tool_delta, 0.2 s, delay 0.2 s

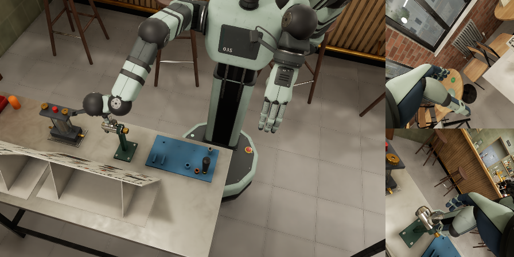R -249 896 669, 1 100 -1, 8 1 100, 45, tips 12 10 104, 20 68 105, 5 68 105, -8 34 55. L 198 574 454, 0 100 0, 27 0 96, 81, tips 13 10 103, 18 -89 104, 3 -89 105, -11 -90 102. Base. Camera 1126, 4 82 57, 100 -4 0

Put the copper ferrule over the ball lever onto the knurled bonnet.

R440485497500505441501t500500500i500500500m500500500r500500499 L500500500500500500500 B500500500
